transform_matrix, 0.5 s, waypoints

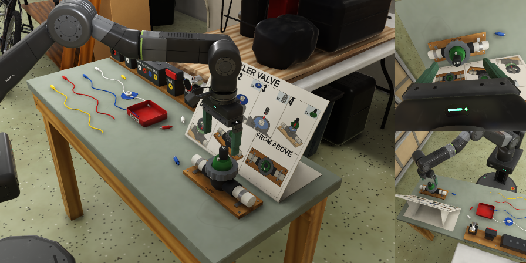R 687 -369 164, 0 1 -100, -14 99 1, 110. Camera 245 -1141 770, 36 75 -55, 90 -44 0
matrix: -0.991 -0.137 -0.003 0.687 -0.137 0.991 0.006 -0.369 0.002 0.006 -1.000 0.164; gripper: 0.110

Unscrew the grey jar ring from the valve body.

matrix: -0.993 0.116 0.004 0.691 0.116 0.993 0.005 -0.380 -0.003 0.005 -1.000 0.159
